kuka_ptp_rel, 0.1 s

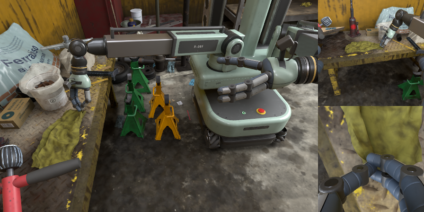R joints 75 98 250 17 -83 34, 301 -854 485, 34 -17 -93, -34 -94 5, 0, tips 0 -1 145, 12 3 147, -12 4 147. L joints -29 106 244 76 -81 19, 540 -371 759, -27 -95 -18, -96 28 0, 126, tips 0 75 145, 12 -74 147, -12 -74 147. Torso joints 106. Camera 916 -546 1024, -73 3 -68, 8 100 -4

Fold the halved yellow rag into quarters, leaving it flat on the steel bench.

R: PTP_REL {A1 -0.02, A2 0.08, A3 -1.7, A4 -0.01, A5 -0.08, A6 0.05}
